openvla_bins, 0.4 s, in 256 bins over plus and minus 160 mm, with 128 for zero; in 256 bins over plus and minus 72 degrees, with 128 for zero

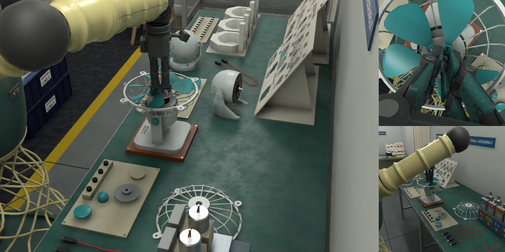R -81 -127 1302, 0 82 57, 4 57 -82, 10. Base. Camera 844, -1 -82 -57

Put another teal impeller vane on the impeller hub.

128 130 129 128 128 128 12 128 128 128
